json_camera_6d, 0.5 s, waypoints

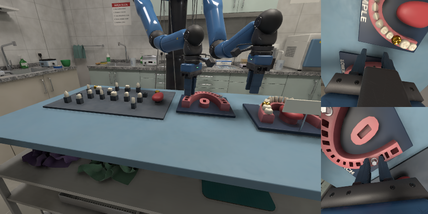R 128 -66 653, 0 92 38, -66 29 -70, 23. L 353 -71 572, 0 92 39, -22 38 -90, 41. Base. Camera 1151, 0 -92 -38
{"right": {"position": [0.128, -0.066, 0.653], "rotation": [0.752, 0.254, -0.608, -0.659, 0.287, -0.695], "gripper": 0.023}, "left": {"position": [0.353, -0.071, 0.572], "rotation": [0.975, 0.083, -0.208, -0.224, 0.376, -0.899], "gripper": 0.041}, "base": [0.000, 0.000, 0.000]}

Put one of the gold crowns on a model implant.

{"right": {"position": [0.128, -0.080, 0.647], "rotation": [0.752, 0.254, -0.608, -0.659, 0.288, -0.695], "gripper": 0.023}, "left": {"position": [0.353, -0.071, 0.572], "rotation": [0.975, 0.084, -0.208, -0.224, 0.376, -0.899], "gripper": 0.041}, "base": [0.000, 0.000, 0.000]}
